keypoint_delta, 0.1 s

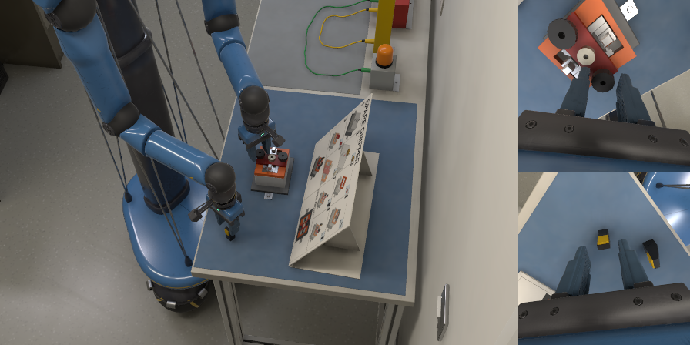R -176 1607 957, 0 100 0, -71 0 70, 38. L -90 1575 1173, 0 100 0, -85 0 -53, 36. Base. Camera 1682, -5 82 57, 100 6 0

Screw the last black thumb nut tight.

R500500500 L501500500516500484484500517 B500500500
